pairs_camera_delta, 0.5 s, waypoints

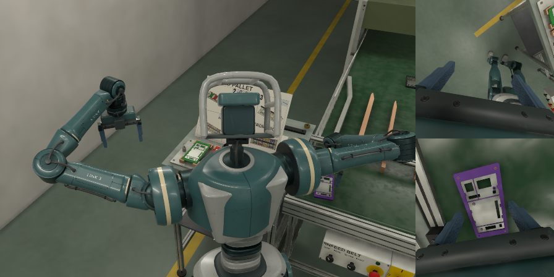R 485 180 1560, 2 80 60, 96 15 -24, 87. L -293 7 1304, 2 80 60, 96 -17 20, 110. Base. Camera 1121, -1 -80 -60

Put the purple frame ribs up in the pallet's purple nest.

R: position x=+0 y=+12 z=+8 rotation rx=+0.1 ry=+0.1 rz=+0.0 | L: position x=+0 y=+0 z=+0
